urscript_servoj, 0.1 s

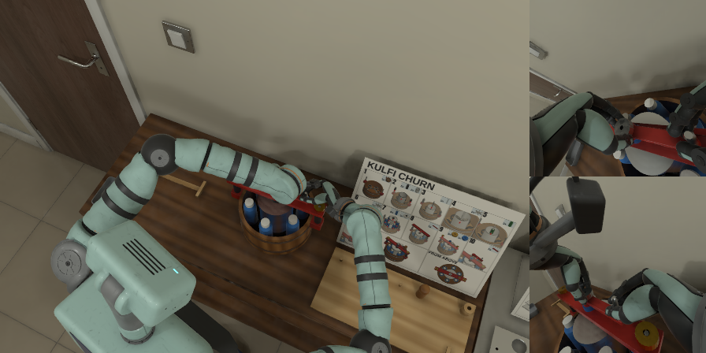R joints 69 48 -42 83 131 -61 39, 569 -46 233, -41 74 -53, 88 48 0, 2, tips 13 32 104, 18 46 105, 3 46 105. L joints 129 25 -108 77 136 -113 166, 550 32 231, 0 0 -100, -49 -87 0, 22, tips 13 -22 104, 18 -58 105, 3 -56 105. Torso joints 213. Base. Camera 64 -359 1352, 38 33 -86, 61 -79 -4
servoj([1.2026, 0.8451, -0.7409, 1.4530, 2.2846, -1.0585, 0.6835]) # right
rq_move(249) # right
set_thumb([0.013, 0.032, 0.104]) # right
set_index([0.018, 0.046, 0.105]) # right
set_middle([0.003, 0.046, 0.105]) # right
servoj([2.2507, 0.4439, -1.8864, 1.3460, 2.3800, -1.9676, 2.8981]) # left
rq_move(185) # left
set_thumb([0.013, -0.022, 0.104]) # left
set_index([0.018, -0.058, 0.105]) # left
set_middle([0.003, -0.056, 0.105]) # left
set_torso([0.213])
set_base([0.000, 0.000, 0.0000])

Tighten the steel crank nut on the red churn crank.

servoj([1.2026, 0.8441, -0.7420, 1.4517, 2.2836, -1.0589, 0.6835]) # right
set_thumb([0.012, 0.032, 0.104]) # right
servoj([2.2295, 0.4968, -1.8386, 1.4297, 2.2620, -1.9185, 2.8000]) # left
rq_move(233) # left
set_thumb([0.015, -0.052, 0.092]) # left
set_index([0.017, -0.037, 0.098]) # left
set_middle([0.003, -0.049, 0.102]) # left
set_base([0.000, 0.000, -0.0001])
